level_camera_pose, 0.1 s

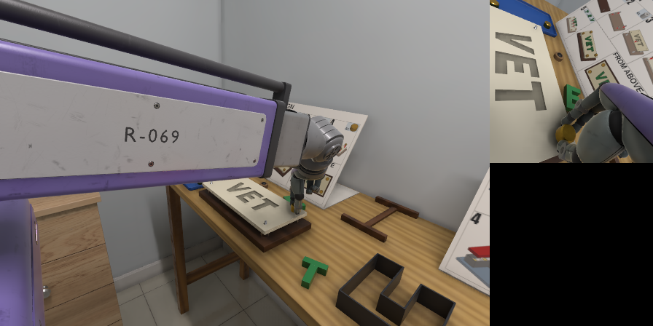R 137 324 555, -1 100 -2, 14 2 99, 17, tips 14 31 122, 24 64 123, 6 63 123, -8 28 65, -17 31 57. Base. Camera 391, 1 36 93, 100 -2 0
R534581389499600498514502599017t500500500i500500500m500500500r500500500l500500500 B500500500

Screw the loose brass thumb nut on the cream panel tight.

R534581389500600499560501580003t502519493i499492498m500490496r500500497l500500501
